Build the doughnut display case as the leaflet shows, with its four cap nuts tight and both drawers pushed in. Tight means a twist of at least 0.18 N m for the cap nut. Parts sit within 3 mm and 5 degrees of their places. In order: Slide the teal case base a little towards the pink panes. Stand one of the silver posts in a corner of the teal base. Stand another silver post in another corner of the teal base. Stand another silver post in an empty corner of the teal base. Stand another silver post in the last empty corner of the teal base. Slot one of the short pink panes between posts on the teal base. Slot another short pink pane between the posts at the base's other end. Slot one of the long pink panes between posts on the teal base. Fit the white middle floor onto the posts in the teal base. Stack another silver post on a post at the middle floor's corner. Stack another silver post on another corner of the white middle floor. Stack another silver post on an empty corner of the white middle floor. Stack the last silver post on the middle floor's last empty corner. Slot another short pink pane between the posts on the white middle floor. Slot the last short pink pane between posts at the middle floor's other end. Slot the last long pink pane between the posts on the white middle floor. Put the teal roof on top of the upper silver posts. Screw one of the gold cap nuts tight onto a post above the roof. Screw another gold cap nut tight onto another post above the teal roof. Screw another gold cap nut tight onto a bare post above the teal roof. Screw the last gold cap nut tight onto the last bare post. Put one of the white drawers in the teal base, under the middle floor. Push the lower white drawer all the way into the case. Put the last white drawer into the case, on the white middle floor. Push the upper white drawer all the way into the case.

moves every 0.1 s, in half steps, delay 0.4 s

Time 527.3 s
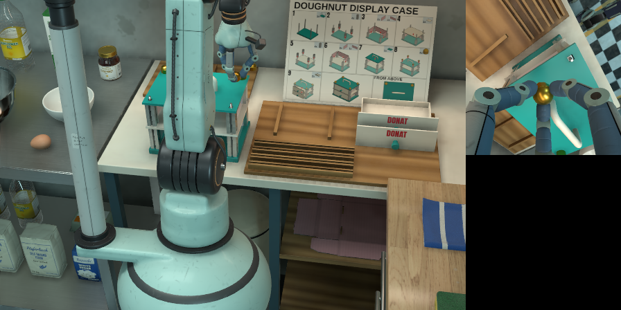C538 R492717608500600497405499470018t500483646i514508646m484509646e475617533

R493510478490464499500t499511495i488494493m515491492
R493510478490464499500t499512495i486493493m516491491
R493510480490466501500t499510495i488494493m515491492
R495514482492468501500t499508497i490495496m512492494
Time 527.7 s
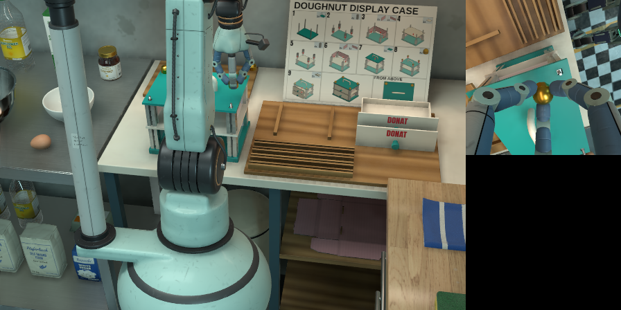C538 R491719603502599490417496445019t500483646i514509646m484509646e475618533

R497518484494472500500t499508497
R497518490498478500500t499508496
R498514494500486500500t499509496i490495495
R500508498500492500500
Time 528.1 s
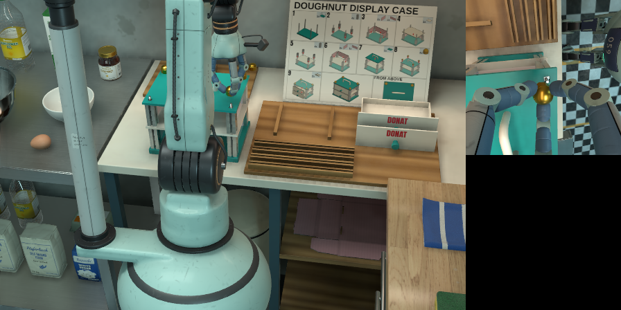C538 R489721598506598483434491426018t500483646i514509646m484509646e474618534

R500502500
hold
hold
hold
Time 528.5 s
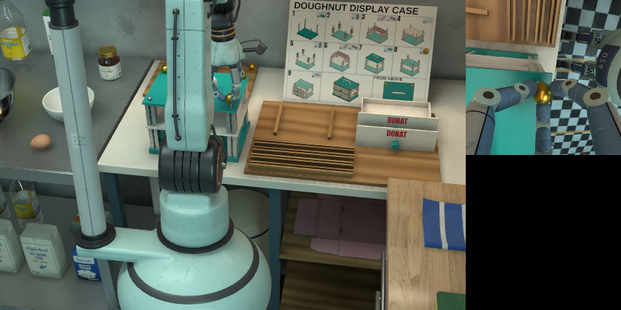C538 R489725596508598483445490417019t500483646i514509647m484509646e474618534

hold
R500502502t499508496m513493493
hold
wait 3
R502500502496500498500
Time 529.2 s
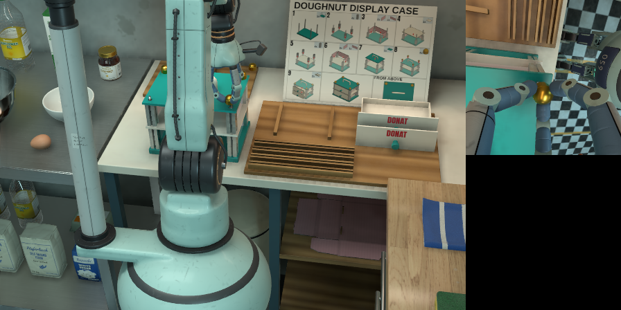C538 R489725597508598483446490417019t500483646i514509646m484509646e474618534

R502502504492500497500
R500504504494500496500
R500504500
R500502498
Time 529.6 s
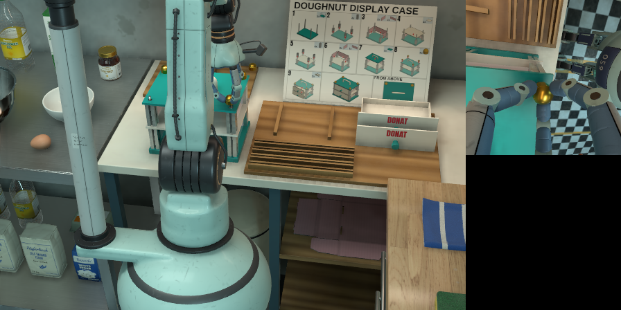C538 R489725597509598482446489417019t500483646i514508646m484509646e474618535

R500502498
R500502500
R500504500
hold
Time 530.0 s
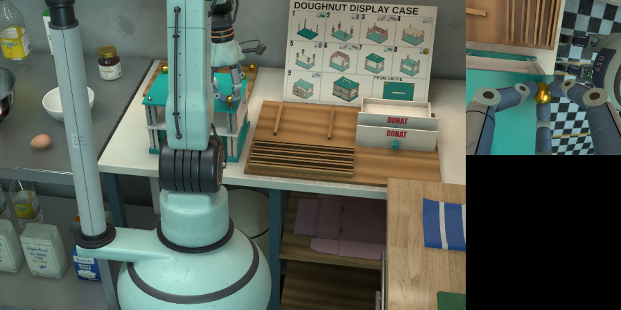C538 R489726597510597479446488417016t500484646i513508646m486509645e474619537

R500504500
hold
R500502500
R500502500
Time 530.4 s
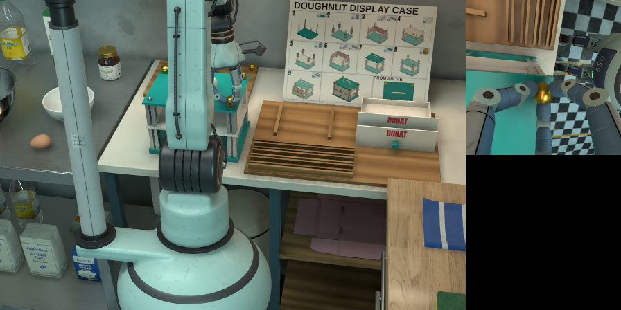C538 R489726597510597479446488417016t500484645i513508646m486509645e474619537

R500502500
R500502500
R500502502
R500504502
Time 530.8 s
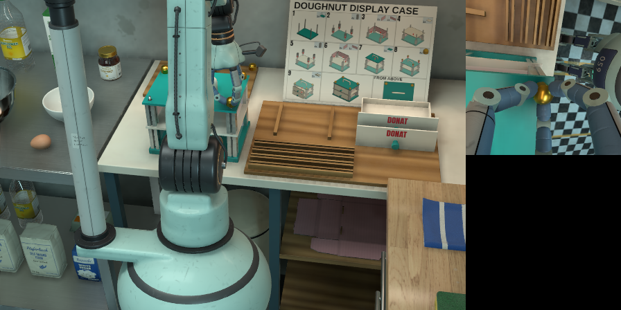C538 R489727597510597479446488417016t500484646i513508646m486509645e474619537

hold
R500502500t499507497i492496495m510492494
R500502500
R500504502
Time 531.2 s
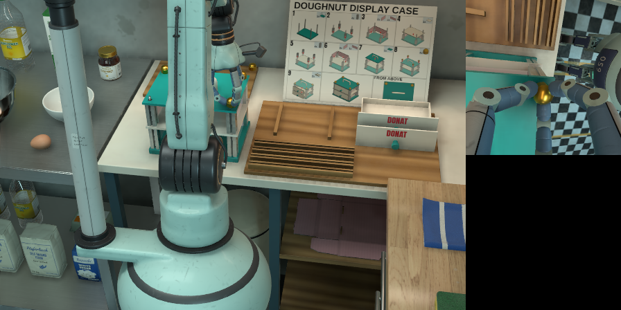C538 R489728597510597479446488417016t500484645i514508646m486509645e474619538

hold
R500500500t499508497i491496497m512492494
Rt499509496i491495496m513491493
Rt499509496
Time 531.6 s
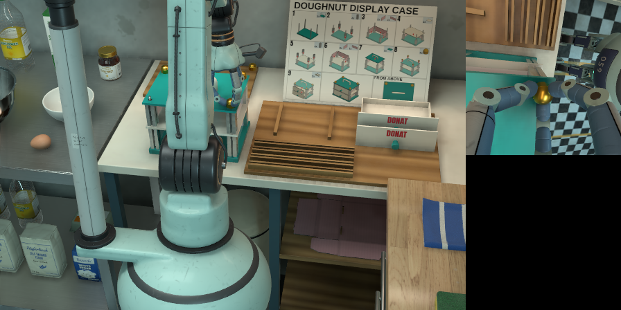C538 R489728597510597479446488417016t500484646i513508645m485508645e474619538

Rt499509496
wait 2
Rt499507497i493496497m510494495
Rt500502499i498499499m503498498
Rt500499500i501501500m499500500
R500500500t500497500i503502500m497501500
Rt500495500i504502500m496502500
Rt500489500i510506501m491505500
Rt500491500i508505501m493504500
hold
Ri502501501m499501501
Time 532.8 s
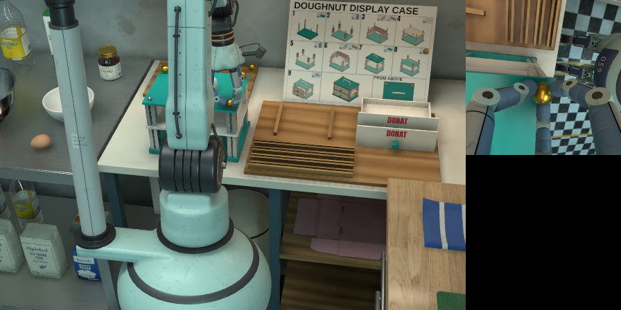C538 R489728597510597479446488417021t500482646i515509645m483509646e474619538

hold
hold
R500500500504498502500t500502500i497498499m503499499
R502500498508498505500t500499500i499499499m501499499
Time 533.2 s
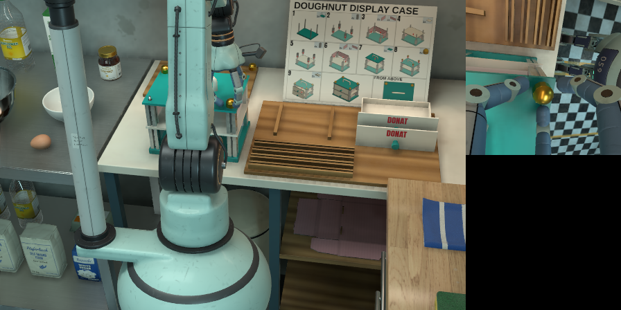C538 R489728597510597479446488417040t500472646i524514646m476514646e474619538

R502500496515496509500t500503499i495497498m506497498
R502502496519494511500t500499500i501500500m499500500
R500502496519494509500t500504499i496498499m504498499
R500502498517496509500t500508498i491495497m509495497
R500500498512496507500t500512496i485492494m515492494
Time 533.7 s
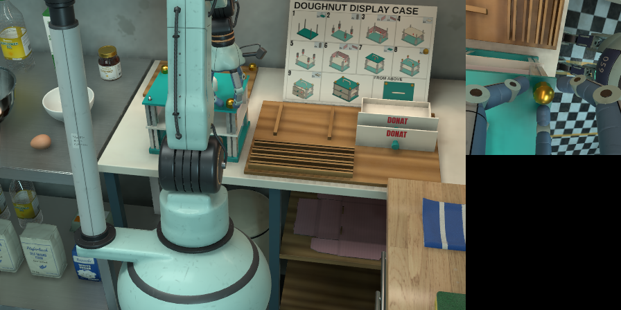C538 R489728597508598483447490416037t500472646i522513646m477513646e474618534

R500500498508498503500t500497502i505503502m495503502
R500500500506498502500i508505503m492505503
R500500500t500492503i509506503m491506503
Rt500497501i504502501m496502501
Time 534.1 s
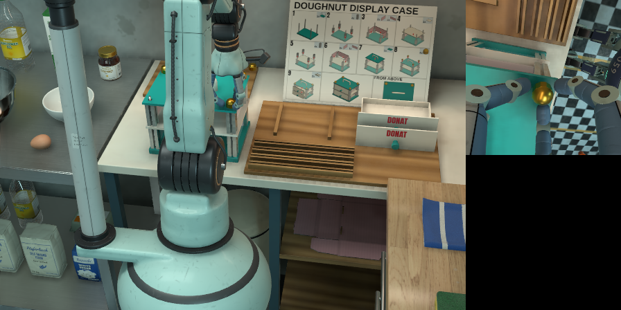C538 R489729596501600496451497413023t500479644i516509644m484509644e474616528

Rt500499500i501500500m499500500
Rt500502499i499499499m502499499
Rt500506498i494497498m507496498
Rt500505500i496498500m504498500
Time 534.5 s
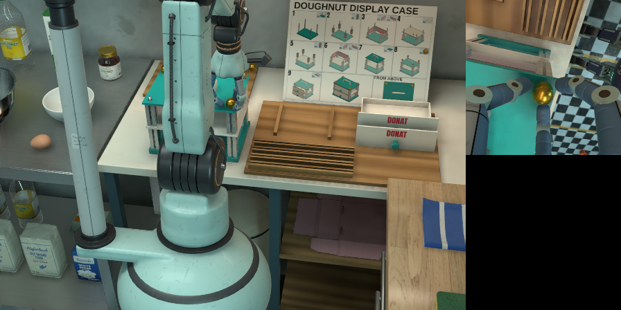C538 R489729596500600500452500412038t500473647i523514647m476514647e474616527

Rt500511501i491495501m510495501
Rt500505501i496498501m503498501
Rt500503498i495497498m506496497
Rt500507495i491495494m510494493
Rt500511494i486492492m515491491
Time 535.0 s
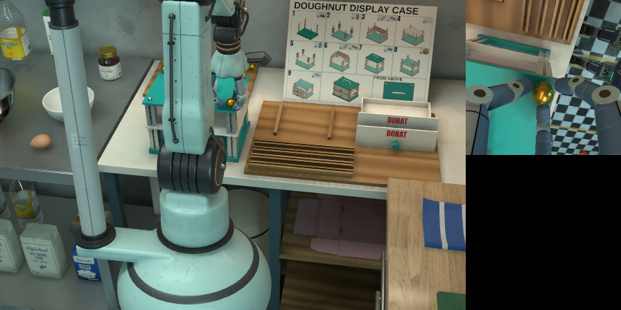C538 R489729596500600500452500412029t500478646i520511646m481511646e474616527

Ri488493493m513492493
hold
hold
hold
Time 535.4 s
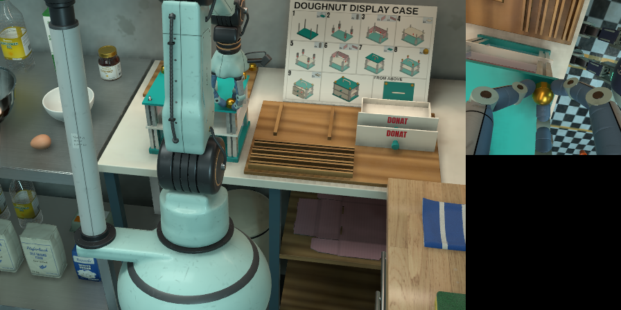C538 R489729596500600500452500412020t500481646i516509645m485509646e474616527

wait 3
R498496498
hold
hold
R500500500
R500500500500504500500
R500500500500518500500
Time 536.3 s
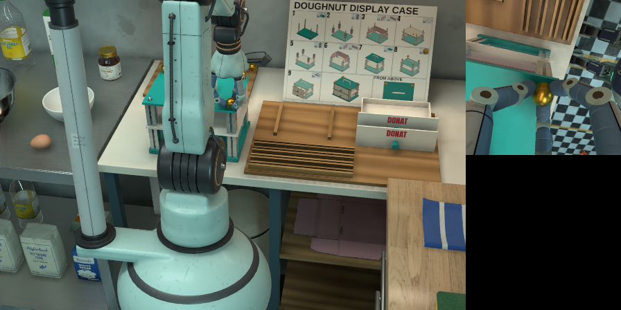C538 R489728596500600500452500412019t500482646i515508645m485509646e474616527

R500500500500538500500
R500500500500562500500
R500500500500580500500
R498500500500590500500
R498500500500590500500
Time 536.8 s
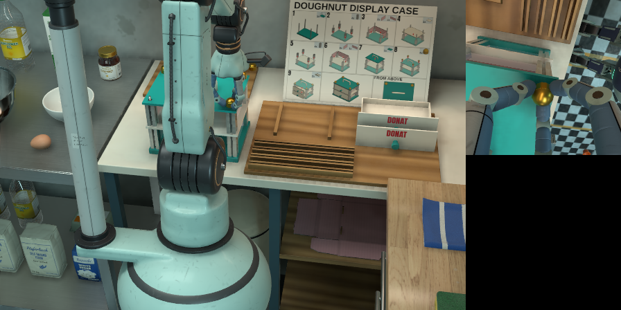C538 R489728596500600500444500417019t500482646i515508645m485509646e474616527

R500500500500590500500
R500500502500590502500
R500500502500588502500
R500500500500590500500
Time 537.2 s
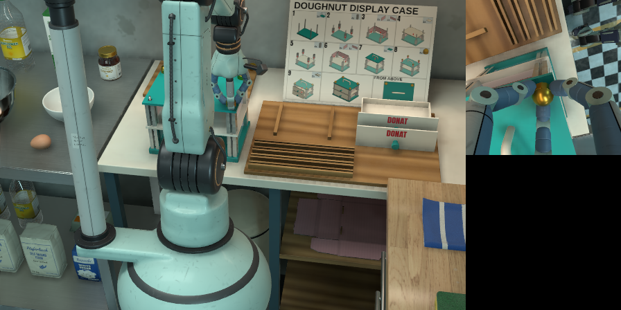C538 R489728596500600500407500463019t500482646i515508645m485509646e474616527

R500500500500590500500i489495494m512491493
R500500500500590500500
R502500500500590500500
R502500500500590500500
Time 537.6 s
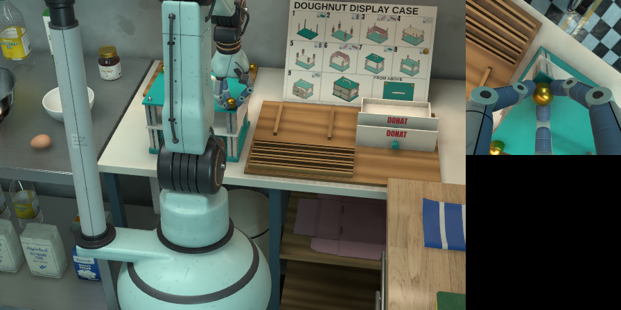C538 R489729597499600500404499530019t500482646i515508645m485509646e474616527

R502500502500590500500
R502500502500590500500
R502500500500590500500
R502500500500590500500
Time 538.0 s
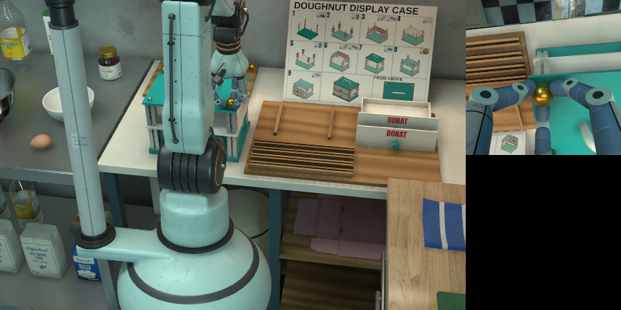C538 R489729597500600501444499583019t500482646i515508645m484508646e474616527

R502500500500592502500
R502500500500590502500
R502500500500590500500
R500500500500590500500
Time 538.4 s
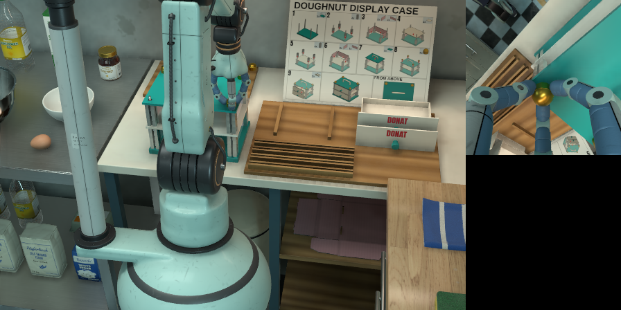C538 R489729597500600501508499600019t500482646i515508645m485508645e474616527

R500500498500588500500
R502500498500590500500
R500500498500590500500
R500500498500592500500
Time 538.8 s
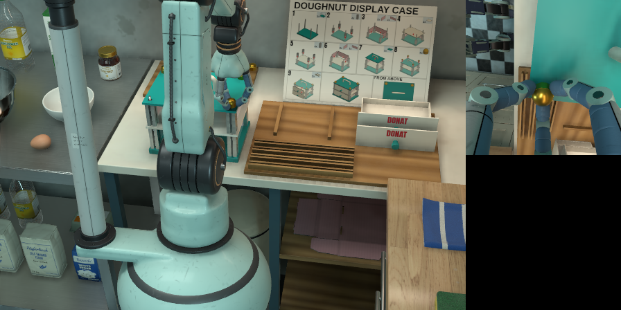C538 R489729597500600500569500573019t500482646i515508645m484508645e474616527

R502500498500590500500
R500498498500590500500
R500498500500590500500
R500500500500590500500
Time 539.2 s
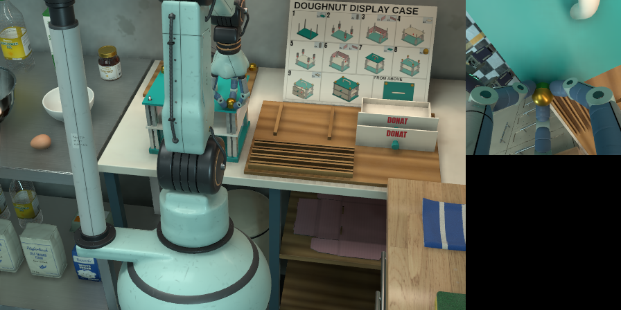C538 R489729597500600500599500514019t500482646i516508645m485509645e474616527

R500500498500590500500
R500498500500590500500
R500498500500590500500
R500500500500586500500
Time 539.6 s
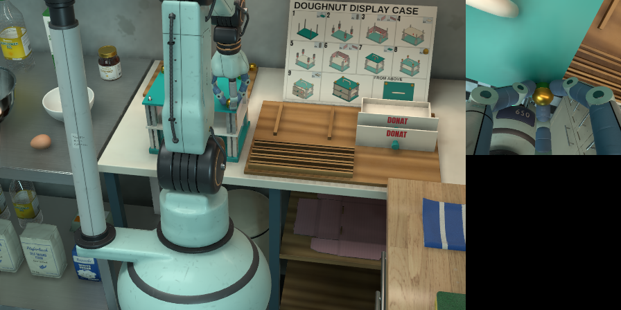C538 R489729597500600500586500449019t500482646i516508645m485508645e474616527

R500498500500572500500
R500498500500552498500
R500498500500528498500
hold
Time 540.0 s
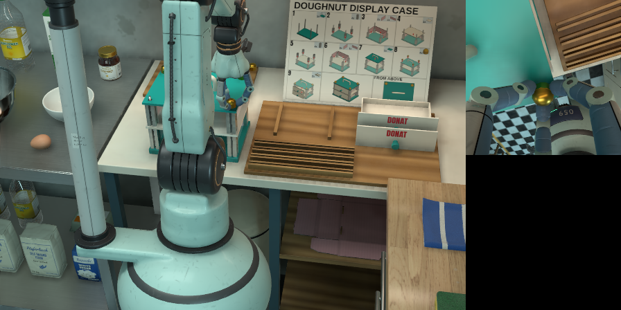C538 R489729596500600500536500407019t500482646i516508645m485509645e474616527

Rt500508496i491497496m509491494
hold
Rt500506497i493497497m507494496
Rt500502499i498499499m503498499
